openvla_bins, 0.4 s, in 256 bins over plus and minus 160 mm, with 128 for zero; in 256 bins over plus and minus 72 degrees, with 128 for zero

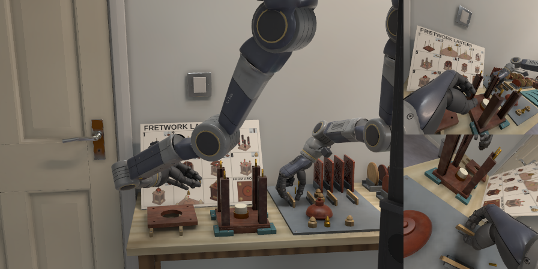R 299 206 1621, 3 98 21, -100 4 -5, 19, tips 15 30 125, 24 64 125, 6 64 125, -10 40 66, -21 39 60. L -16 136 1429, 87 43 23, 3 42 -91, 11, tips 15 -34 124, 21 -60 126, 4 -60 125, -12 -60 122, -28 -62 109. Base. Camera 581, -3 -98 -21

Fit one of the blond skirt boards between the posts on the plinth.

128 131 129 128 128 128 49 128 128 128 128 128 128 128 128 128 128 128 128 128 128 128 128 128 128 128 128 128 28 128 128 128 128 128 128 128 128 128 128 128 128 128 128 128 128 128 128
